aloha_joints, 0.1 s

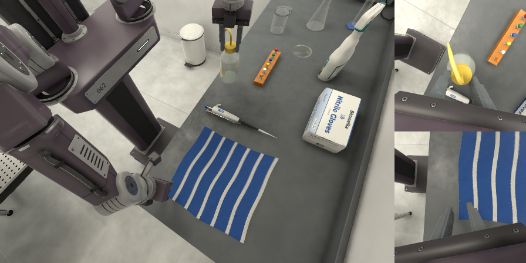R joints 17 58 94 20 38 39, 431 -243 64, -7 25 -97, 96 28 0, 30. L joints 12 28 112 -1 40 -86, 404 259 206, 0 1 -100, 96 27 0, 42. Torso joints 835. Camera 642 -250 661, -32 33 -89, 84 52 -11
[0.201, 0.484, 1.959, -0.011, 0.700, -1.494, 0.38, 0.301, 1.015, 1.644, 0.357, 0.661, 0.681, 0.27, 0.835]

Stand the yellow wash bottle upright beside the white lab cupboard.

[0.156, 0.488, 1.934, -0.006, 0.714, -1.297, 0.32, 0.302, 1.015, 1.644, 0.358, 0.661, 0.680, 0.27, 0.835]
